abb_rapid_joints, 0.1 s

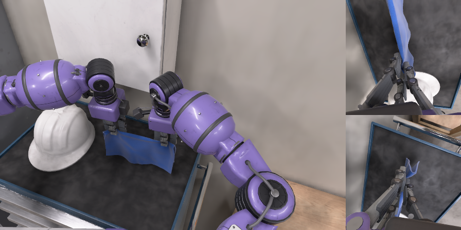R joints 124 55 -68 89 -86 96 -35, 648 -46 1115, 17 2 -99, -98 -12 -17, 2. L joints 122 67 -69 98 95 -97 -24, 627 127 1117, 18 2 -98, -98 -12 -18, 2. Torso joints 405. Camera 112 -208 1740, 72 19 -67, 33 -94 8
T_ROB_R: MoveAbsJ [123.6,55.5,-68.3,89.2,-86.3,96.4,-34.9], vmax, fine, tool0;
T_ROB_R: g_MoveTo 2.2;
T_ROB_L: MoveAbsJ [122.1,66.9,-68.5,97.7,95.2,-96.9,-24.0], vmax, fine, tool0;
T_ROB_L: g_MoveTo 2.1;
Set_torso [405.2];

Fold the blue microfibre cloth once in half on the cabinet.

T_ROB_R: MoveAbsJ [123.1,57.0,-68.2,93.3,-88.5,94.5,-32.6], vmax, fine, tool0;
T_ROB_R: g_MoveTo 5.3;
T_ROB_L: MoveAbsJ [121.8,68.0,-68.5,101.1,93.0,-95.6,-22.0], vmax, fine, tool0;
T_ROB_L: g_MoveTo 5.1;
